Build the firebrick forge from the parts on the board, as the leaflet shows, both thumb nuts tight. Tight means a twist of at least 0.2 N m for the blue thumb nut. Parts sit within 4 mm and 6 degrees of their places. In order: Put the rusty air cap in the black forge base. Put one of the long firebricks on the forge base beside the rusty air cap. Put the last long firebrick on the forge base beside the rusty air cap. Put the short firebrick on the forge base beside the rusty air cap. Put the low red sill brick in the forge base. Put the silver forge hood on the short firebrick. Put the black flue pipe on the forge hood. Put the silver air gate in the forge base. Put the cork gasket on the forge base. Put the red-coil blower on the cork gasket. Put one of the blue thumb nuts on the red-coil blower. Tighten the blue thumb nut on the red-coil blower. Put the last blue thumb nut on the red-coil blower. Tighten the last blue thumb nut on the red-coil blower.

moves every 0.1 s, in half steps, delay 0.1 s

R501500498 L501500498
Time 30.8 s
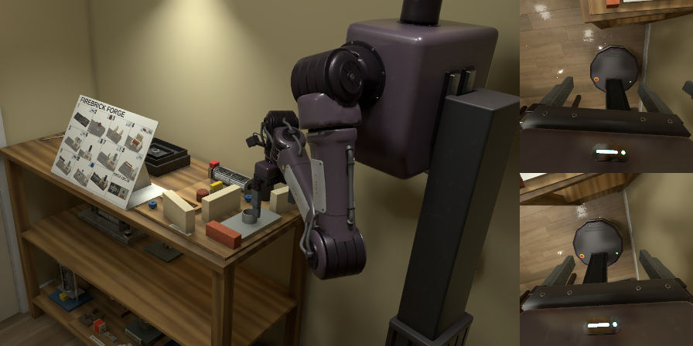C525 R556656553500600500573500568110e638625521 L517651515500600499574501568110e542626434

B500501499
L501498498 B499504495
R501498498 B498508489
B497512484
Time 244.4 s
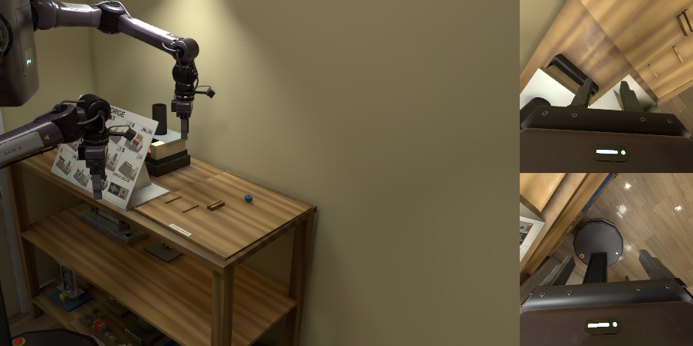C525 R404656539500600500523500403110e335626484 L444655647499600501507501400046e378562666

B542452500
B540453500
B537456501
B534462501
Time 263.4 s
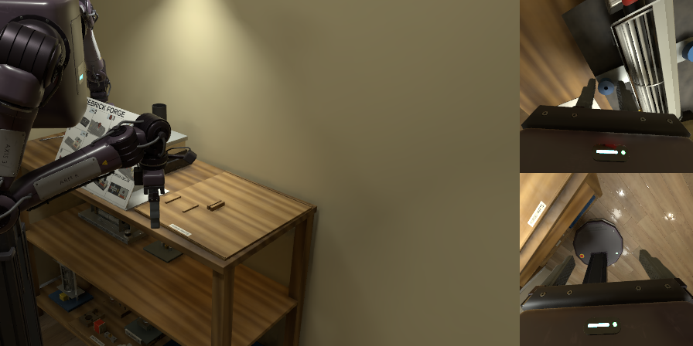C525 R444656509500600500523500403110e376625454 L348684708501600499589500545035e355558651

L498498496500400500500
L497498498500400500500
L498498499500398500500
L500498497500398500500
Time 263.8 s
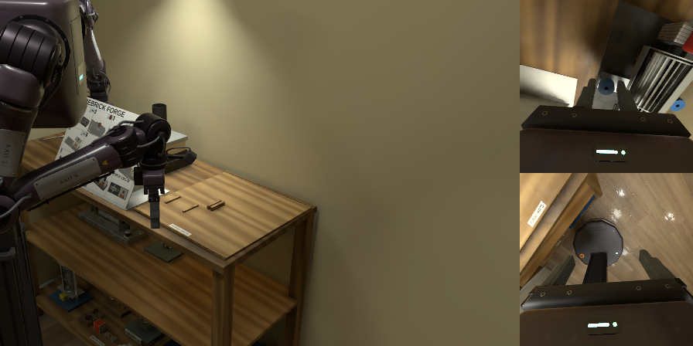C525 R444656509500600500523500403110e376625454 L348684707501600499534500594035e355558651

L500496497500400500500
L498496496498400499500
L497498498498398499500
L498498499500400500500
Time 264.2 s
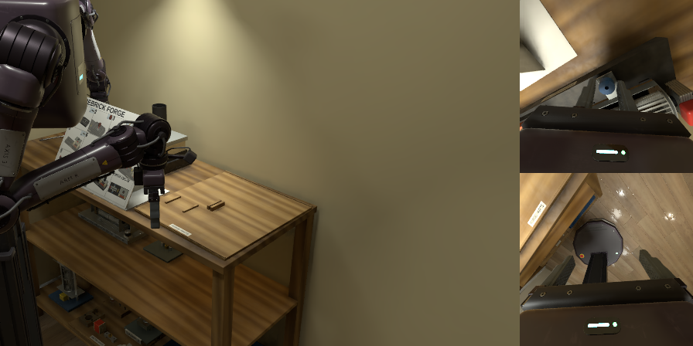C525 R444656509500600500523500403110e376625454 L349683707502600499458501591035e355558651

L500498497500400500500
L500496497500398500500
L500498497499398502500
L500498497499400502500
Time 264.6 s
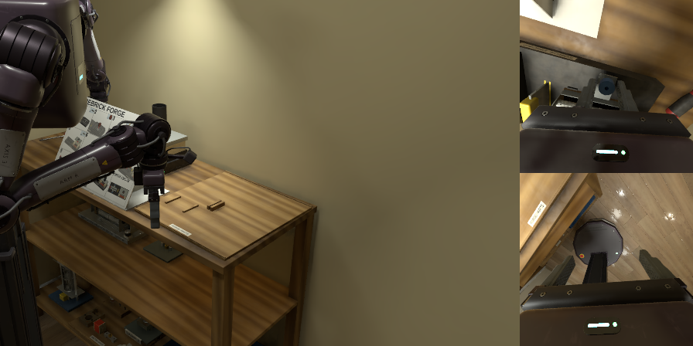C525 R444656509500600500523500403110e376625454 L349683708502600500406501535035e355558651

L500498497500400500500
L498496499500398500500
L498498496500400500500
L498498496500400500500
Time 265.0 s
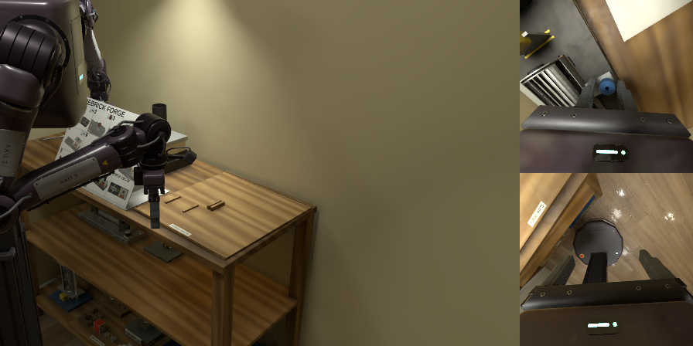C525 R444656509500600500523500403110e376625454 L349683708501600501408501460035e355558651

L498498496500398500500
L500498497500398500500
L500498497498400499500
L498498499498400499465
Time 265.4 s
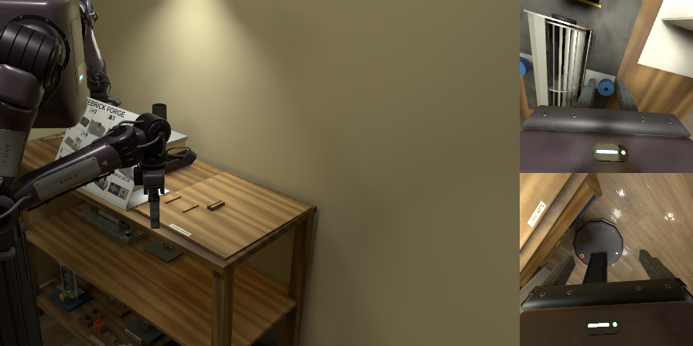C525 R444656509500600500523500403110e376625454 L349683708500600501463501407035e355558651

L497498498499400502500
L498498496499406502500
L500498497500442500500
L500498497501480498500
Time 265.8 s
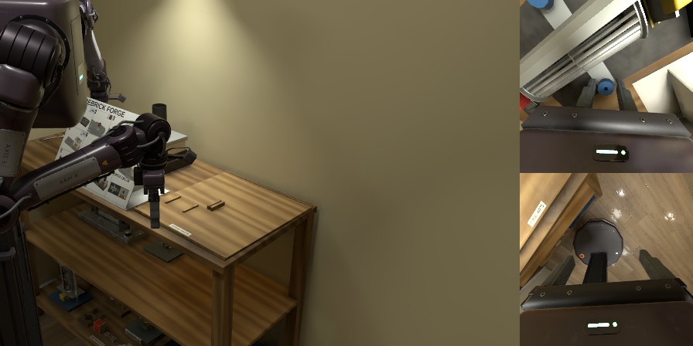C525 R444656509500600500523500403110e376625454 L348684708500600500532500405028e355558651

hold
hold
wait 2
L498498496500544500500
L498498496500586500500
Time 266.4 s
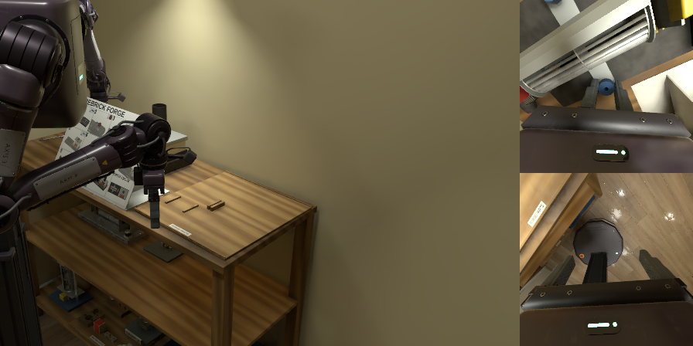C525 R444656510500600500523500403110e376625454 L348684708500600500535500406026e355558651

L498498496500600500500
L498498496501600498500
L500498497501602498500
L500498497503602500500
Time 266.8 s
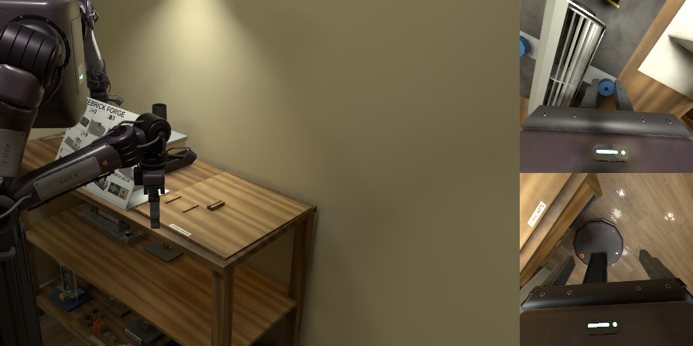C525 R444656509500600500523500403110e376625454 L349684708501600500466500406026e356558651

L500498497503602500500
L500498497501602498500
L500498497501600498500
L500498497503600500500
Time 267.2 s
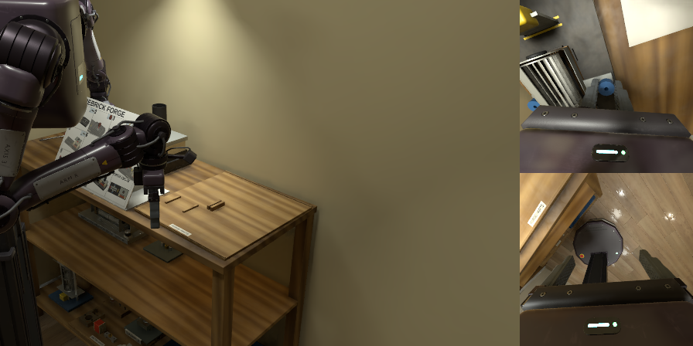C525 R444656509500600500523500403110e376625454 L349684708501600500409501458026e356558651

L500498497501602498500
L500498497501602498500
L500498497501600498500
L501498498501600498500
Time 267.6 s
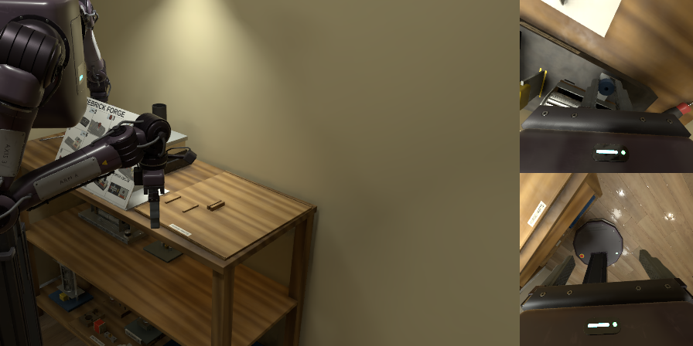C525 R444656509500600500523500403110e376625454 L349684707501600500406501533026e356558651

L501498498501602498500
L502498497501602498500
L502498497501602498500
L502498497501602498500
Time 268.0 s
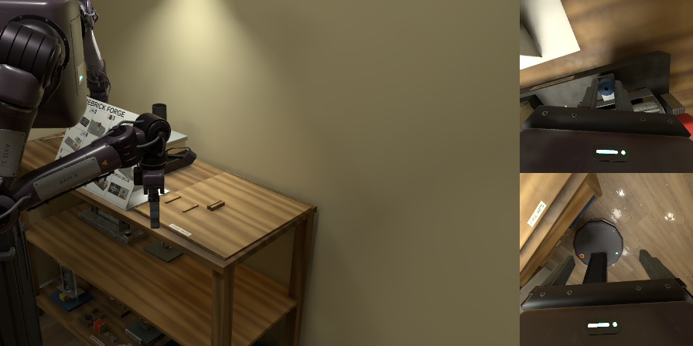C525 R444656509500600500523500403110e376625454 L348684707501600500456501590026e356558651

L501498496501600498500
L501498496501600498500
L501498496500602500500
L501498496500596500515
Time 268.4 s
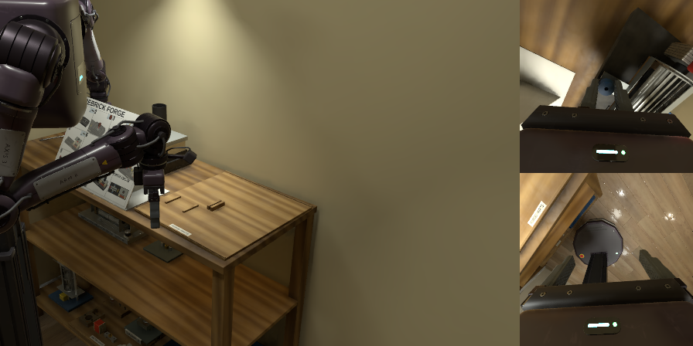C525 R444656510500600500523500403110e376625454 L348684707501600499531500595026e356558651

L501498496501564498510
L501498496500528497500
L501498496498512499500
L497496498500510500500
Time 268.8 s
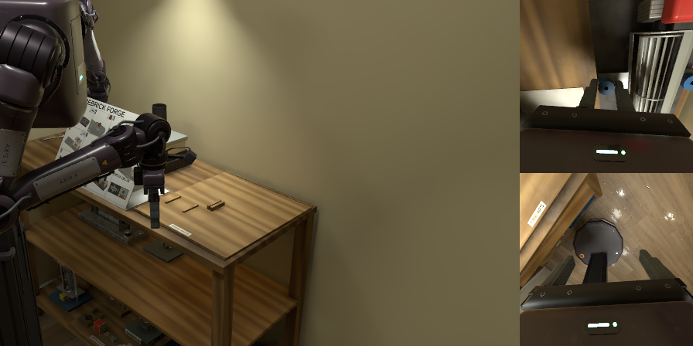C525 R444656509500600500523500403110e376625454 L348684707501600499572500569036e356558651

L498496499502510501500
L497498498502510501500
L500498497501510498500
L498498496500510500500
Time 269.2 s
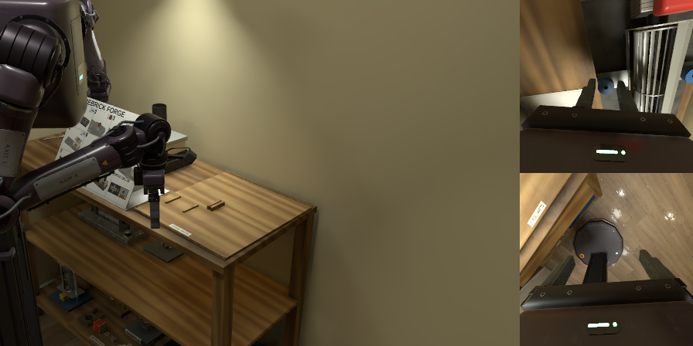C525 R444656509500600500523500403110e376625454 L348684707500600499578500563036e356558651

L497496498500510500500
L500498497500510500500
L498498499500510500500
L500498497500510500500
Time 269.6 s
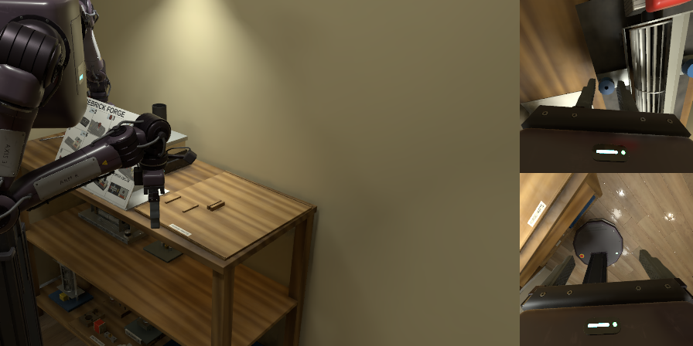C525 R444656509500600500523500403110e376625454 L348684707500600499582500557036e356558651

L498498496500510500500
L500498497501510498500
L498498499501510498500
L497496498500512500500
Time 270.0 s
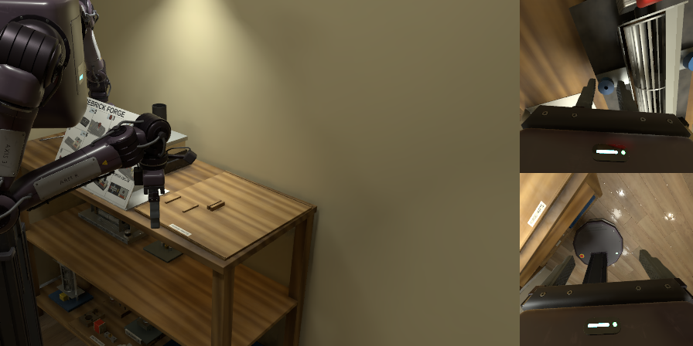C525 R444656509500600500523500403110e376625454 L348684707501600499587500550036e356558651

L497496498500510500500
L500498497500510500500
L498498496500510500500
L500498497500506500500
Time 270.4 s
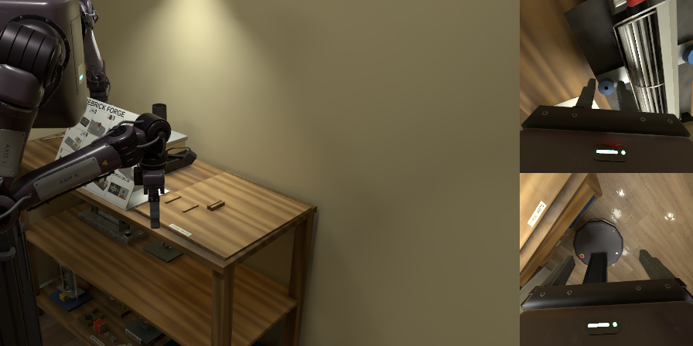C525 R444656509500600500523500403110e376625454 L348684707501600499590500543036e356558651

hold
hold
L500498497500458500500
L500498497500416500500
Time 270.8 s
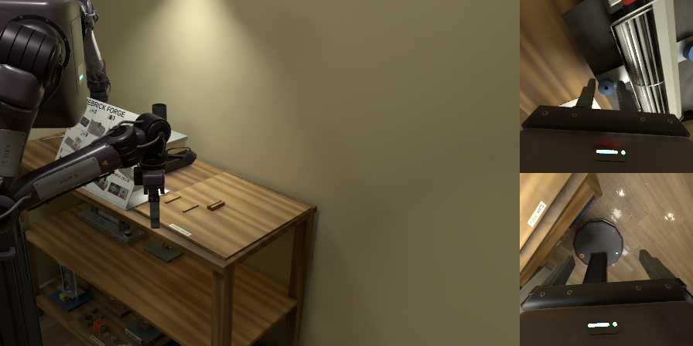C525 R444656509500600500523500403110e376625454 L348684707500600499592500540036e356558651

L500498497500402500500
L500498497500402500500
L497496498500400500500
L497496498500400500500
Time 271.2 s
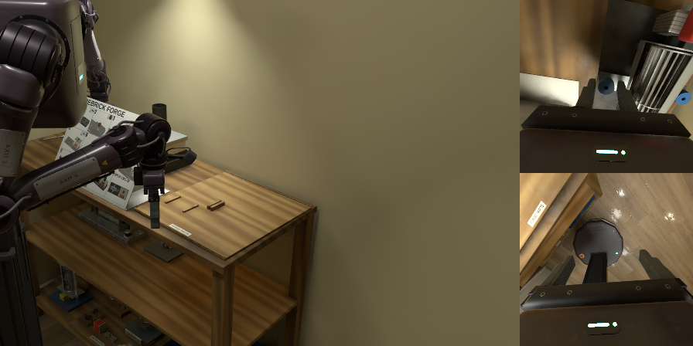C525 R444656509500600500523500403110e376625454 L349684707501600499545501589036e356558651

L498498499500402500500
L500498497500402500500
L500498497498400499500
L500498497498400499500
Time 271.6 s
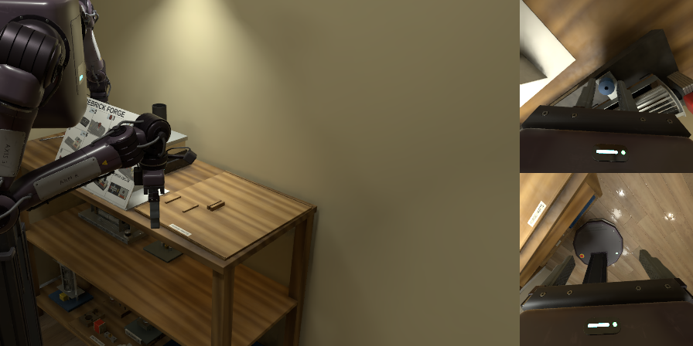C525 R444656509500600500523500403110e376625454 L349684707501600499471501596036e356558651

L498498496499402502500
L498498496499402502500
L498496499500402500500
L497498498500402500500
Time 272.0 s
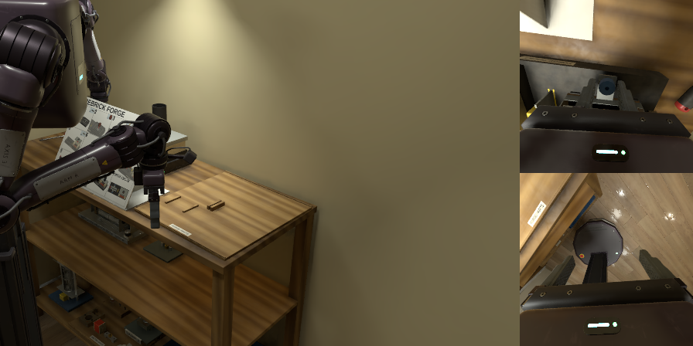C525 R444656509500600500523500403110e376625454 L349684707502600499413502549036e356558651

L500498497500400500500
L500498497499400502500
L498496499499402502500
L498498496500402500464
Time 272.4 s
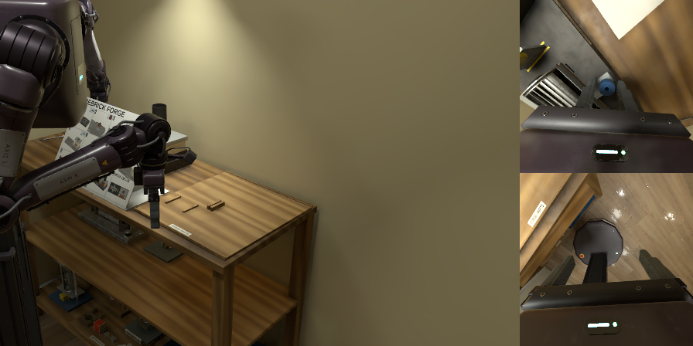C525 R444656509500600500523500403110e376625454 L349684708501600500403501475036e356558651

L498498496500402500500
L498498496500408500500
L498498499500442500500
hold
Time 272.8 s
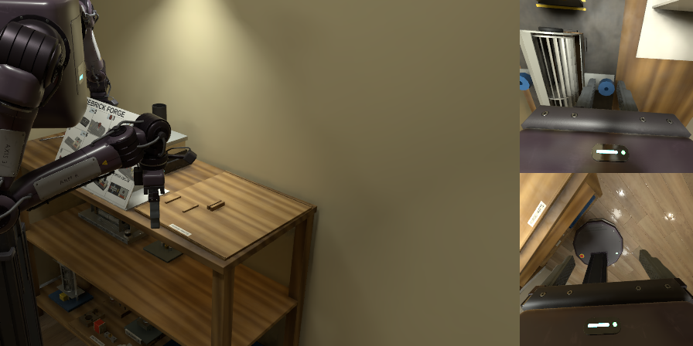C525 R444656509500600500523500403110e376625454 L349684708501600500445501417036e356558651

hold
L500498497500500500500
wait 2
L500498497500542500500
L500498497501584498500
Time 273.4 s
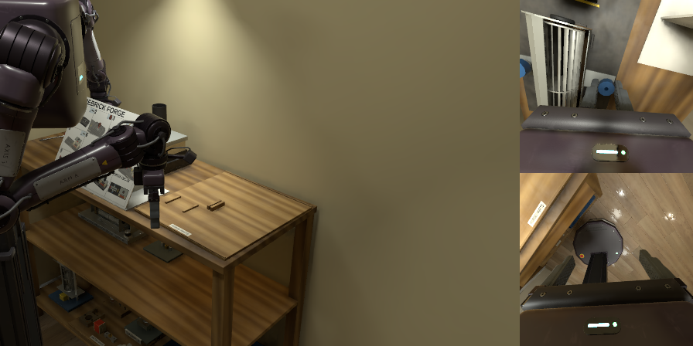C525 R444656509500600500523500403110e376625454 L349684708500600500452500412026e356558651

L500498497501598498500
L500498497501598498500
L500498497501598498500
L500498497501598498500
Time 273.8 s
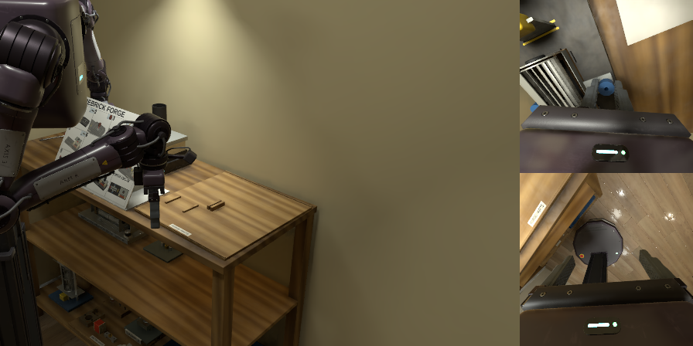C525 R444656509500600500523500403110e376625454 L349684708501600500407501463026e356558651

L500498497501598498500
L501498498501598498500
L501498498502598497500
L501498498501598496500
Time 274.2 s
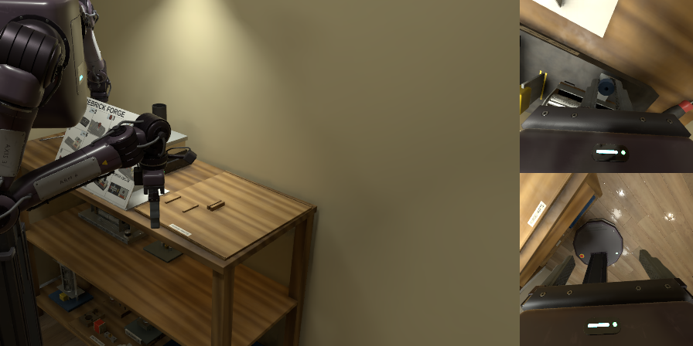C525 R444656509500600500523500403110e376625454 L349684707500600500407501536026e356558651

L501498498500598497500
L501498498501598498500
L501498498501598498500
L502498497501598498500
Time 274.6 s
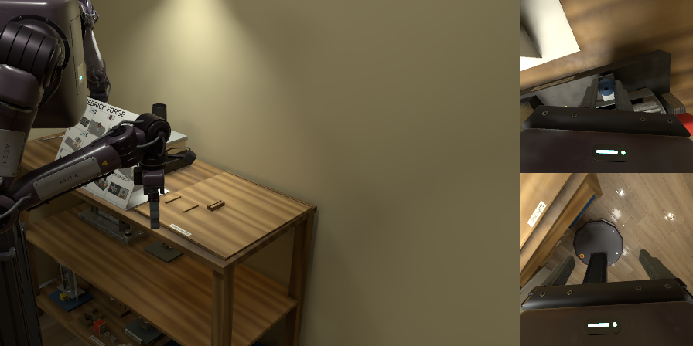C525 R444656509500600500523500403110e376625454 L348684707501600499457501590026e356558651

L502498497501598498500
L502498497501598498500
L502498497501598498500
L501498496501598498515
